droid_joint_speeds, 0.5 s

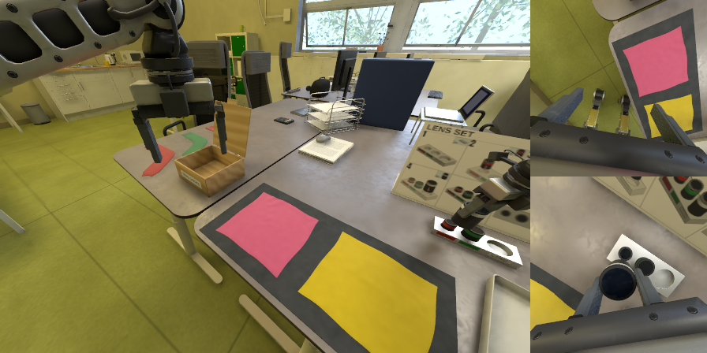R joints 62 102 -76 73 104 -68 -20, 298 -679 129, 21 -3 -98, -17 -98 0, 49. L joints 108 11 -81 72 -76 107 -115, 466 22 337, 0 0 -100, 0 -100 0, 110. Torso joints 338. Base. Camera 124 -25 498, 78 -23 -58, -28 -96 0

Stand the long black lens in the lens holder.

[0.00, -0.13, -0.20, -0.84, 0.38, -0.06, -0.80, 0.64, 0.00, 0.00, 0.00, 0.00, 0.00, 0.00, 0.00, 0.00, 0.000, 0.000, 0.000, 0.000]
